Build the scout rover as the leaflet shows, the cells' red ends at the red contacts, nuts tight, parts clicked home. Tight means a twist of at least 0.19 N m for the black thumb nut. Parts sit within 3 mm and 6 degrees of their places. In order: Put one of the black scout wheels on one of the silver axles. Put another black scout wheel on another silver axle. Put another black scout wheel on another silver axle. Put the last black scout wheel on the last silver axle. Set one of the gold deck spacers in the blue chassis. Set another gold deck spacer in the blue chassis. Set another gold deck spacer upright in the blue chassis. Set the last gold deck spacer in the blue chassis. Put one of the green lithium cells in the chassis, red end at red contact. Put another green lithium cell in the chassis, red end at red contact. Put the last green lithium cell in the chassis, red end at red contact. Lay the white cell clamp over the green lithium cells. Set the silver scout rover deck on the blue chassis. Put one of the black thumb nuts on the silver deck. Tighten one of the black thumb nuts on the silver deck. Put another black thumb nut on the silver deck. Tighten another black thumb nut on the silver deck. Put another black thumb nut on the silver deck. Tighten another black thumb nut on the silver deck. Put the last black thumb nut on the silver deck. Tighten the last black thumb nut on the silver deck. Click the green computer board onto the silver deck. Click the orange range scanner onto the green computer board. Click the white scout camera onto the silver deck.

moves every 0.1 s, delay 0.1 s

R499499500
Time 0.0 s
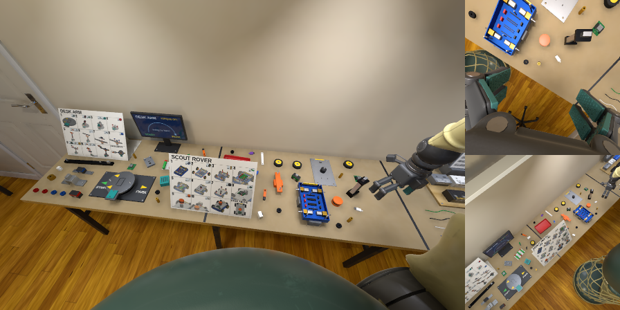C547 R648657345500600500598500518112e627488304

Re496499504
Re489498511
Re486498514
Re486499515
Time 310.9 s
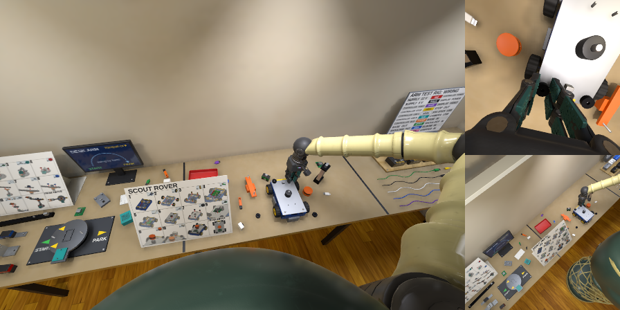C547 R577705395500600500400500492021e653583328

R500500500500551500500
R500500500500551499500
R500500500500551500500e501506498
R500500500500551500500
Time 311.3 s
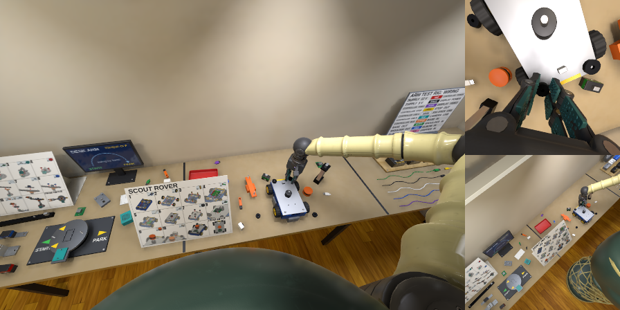C547 R577705395500600500423500564021e653584328

R500500499500551499500
R500500499500551500500
R500500500500551500500
R500500500499551500500e501506498
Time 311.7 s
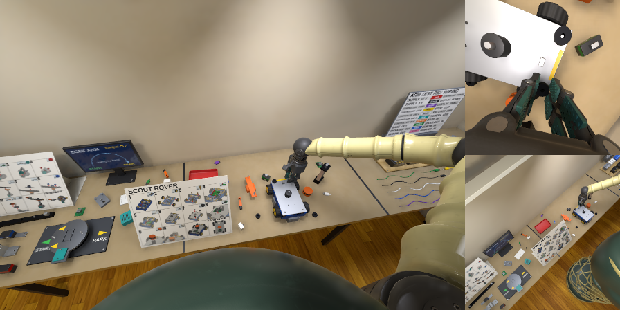C547 R577705395500600500490500600021e654585327

R500500500500542500500
R500500500500521500500
hold
hold
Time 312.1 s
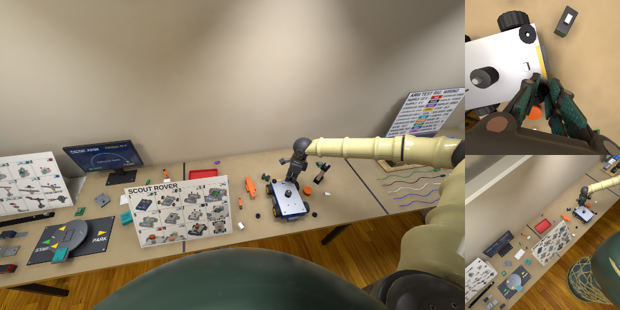C547 R577705395500600500537500593021e654587326

R500500500500488500515
R499500500500475500510
R499500500500463500500
R499499500500454500500
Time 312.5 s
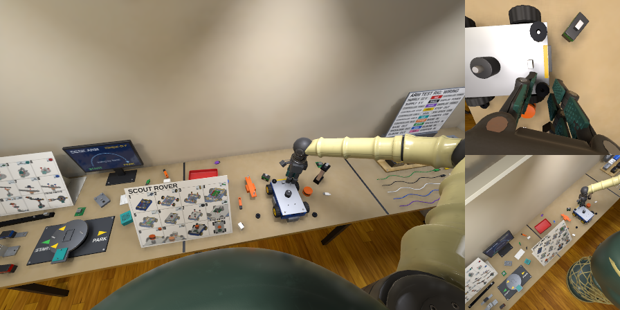C547 R577705395500600500513500599031e654586327

R499499499500449500500
R499499499500449500500e499500501
R499499500500449500500
R500500500500449500500
